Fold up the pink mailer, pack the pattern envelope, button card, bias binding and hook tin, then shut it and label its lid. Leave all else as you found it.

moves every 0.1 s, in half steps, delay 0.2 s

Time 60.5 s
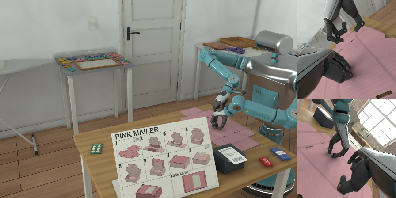C524 R605681617486598489424482438027t516518606i516576607m506543574e597611698 L602692593499600500566501425007t515464624i521441625m504442625e684657558

R467526478 Lt502506502
R471528484e499516490
R477526485e499512492
R487518491 Li500499500
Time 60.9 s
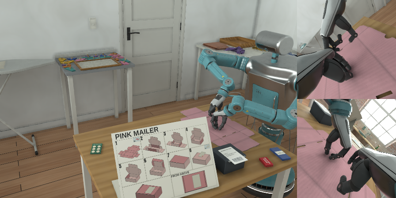C524 R598686613487599490424483438027t516518606i516576607m506543574e596615697 L602692593499600500566501425007t515464625i521441626m504442625e684657558

R498506498
R512488507
R525474516
R536474524
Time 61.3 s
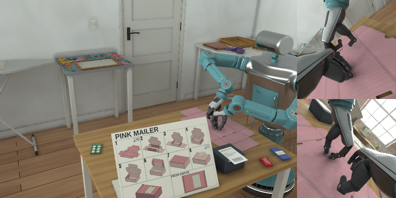C524 R596688612486599489424483438027t516518606i516576607m506543574e596617696 L602692593499600500566501425007t515464625i521441626m504442625e684657558

R544480527e503478508 Li499500500
R550488531e504482502 Li500501500
R550496531e502490500 Lt503506501
R531500518
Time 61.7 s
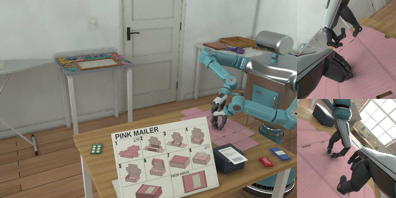C524 R604683617486598489424482438027t516518606i516576607m506543574e596613698 L602692593499600500566501425007t515464625i521441626m504442625e684657558

R510502505
hold
Lt502506501
hold
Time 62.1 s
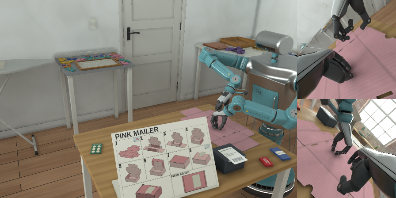C524 R610682621486598489424482438027t516518606i516576607m506543574e597612698 L601692593499600500566501425008t515465624i521442626m504442625e684657558

hold
R498502498 Li500499500
R498504496 Lt502505502
hold
Lt501500501i500502500
Lt501495498i500505498m500502499
Li500504499
R502484502500502500500 Lt501498499i500502499m500501500
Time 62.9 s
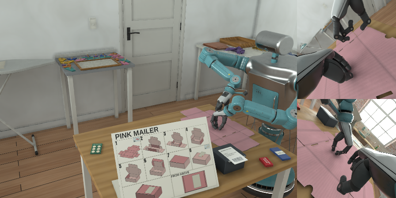C524 R610683620486598489424483438027t516518606i516576607m506543574e597612697 L602692593499600500566501425008t515465624i521442625m504442625e684657558

R507454508500508498500 Lt501498500
R515444517502516496500 Lt501496500i500501500
R528462526502526496500e515464485
R536490534504534496500
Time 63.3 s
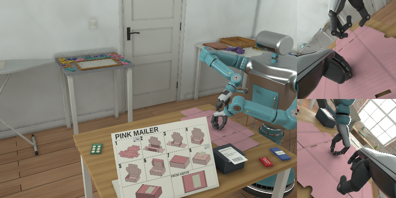C524 R611678621486598489422483440027t516518606i516576607m506543574e597610698 L602692593499600500566500425003t515463623i521445624m504444624e684657558

R538508536504538496500 Lt501498500i500499500
R532538532504532496500 Lt501499500
R521570521504520498500 Lt500501500i500498500m500499500
R511584509502510498500e501548460
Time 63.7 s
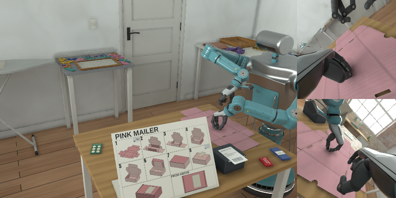C524 R618674628488599494410486459027t516518606i516576607m506543574e600606692 L602692592499600500566500425002t515462623i521446624m504444625e684657558

R502574502e502542472 Lt500502501i500498501
R500550500 Lt501500500
R500522500 Lt501497500i500501500
Lt501498500
